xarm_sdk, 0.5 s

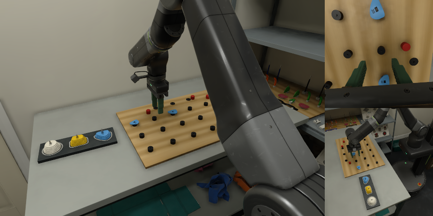R 665 1 73, 0 1 -100, 100 4 0, 51. Base. Camera -32 250 519, 80 -31 -52, -37 -93 -2
arm.set_servo_cartesian([665.0, 1.2, 73.3, 179.8, -0.5, 92.2])
arm.set_gripper_position(393)
base.move(0.0, 0.0, 0.0)

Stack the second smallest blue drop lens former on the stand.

arm.set_servo_cartesian([675.3, -79.8, 60.4, 179.6, -0.1, 93.0])
arm.set_gripper_position(370)
